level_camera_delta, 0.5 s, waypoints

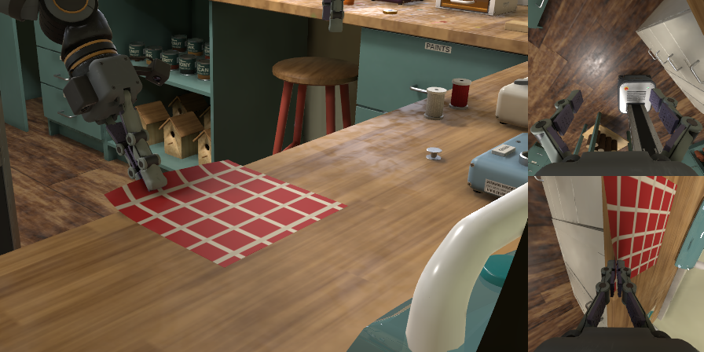R -130 322 763, 46 77 -44, 56 -64 -52, 2. L 131 245 1323, 0 100 0, 3 0 -100, 106. Camera 343, 1 39 92, 100 -2 0

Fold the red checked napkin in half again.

R498501503501500500498 L500500500500500500500
